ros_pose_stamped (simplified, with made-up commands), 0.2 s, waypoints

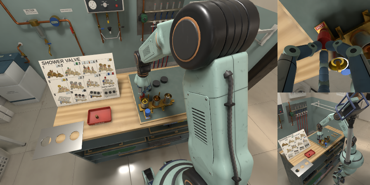R 471 33 103, -1 0 -100, -92 -40 1, 9, tips 0 -13 146, 11 6 146, -11 7 147. Base. Head -17 52. Camera 44 188 669, 59 -18 -78, -30 -96 0
pose: {position: {x: 0.4705, y: 0.0329, z: 0.1028}, orientation: {x: 0.837, y: -0.547, z: -0.004, w: 0.002}}
gripper: {position: 0.0092}
thumb: {thumb_x: 0.0000, thumb_y: -0.0125, thumb_z: 0.1464}
index: {index_x: 0.0107, index_y: 0.0060, index_z: 0.1464}
middle: {middle_x: -0.0111, middle_y: 0.0068, middle_z: 0.1465}
base: {forward: 0.0000, left: 0.0000, turn_left: 0.000}
head: {pan: -0.299, tilt: 0.901}

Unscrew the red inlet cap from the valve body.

pose: {position: {x: 0.4700, y: 0.0331, z: 0.0896}, orientation: {x: 0.825, y: -0.565, z: -0.005, w: 0.002}}
index: {index_x: 0.0108, index_y: 0.0066, index_z: 0.1469}
middle: {middle_x: -0.0112, middle_y: 0.0067, middle_z: 0.1468}
base: {forward: -0.0001, left: 0.0001, turn_left: 0.000}
